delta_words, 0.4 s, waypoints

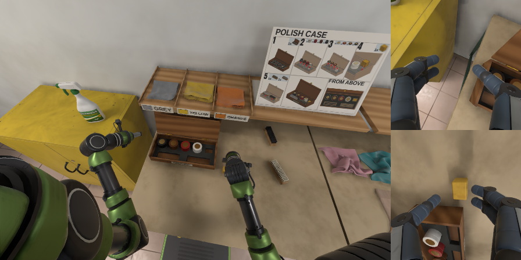R 173 763 327, 4 98 20, -15 21 -97, 51, tips 0 -35 145, 12 33 146, -12 34 147. L -337 661 458, -13 74 66, 98 0 20, 56, tips 0 37 145, 12 -36 147, -12 -36 147. Base. Camera 1631, 0 80 60, 100 0 0

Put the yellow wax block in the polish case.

R left 4 down 35 away 1 tipnear 1 cw 1 close 5t500502500i500497500m500498500 L right 0 close 1t500499500i500500500m500500500
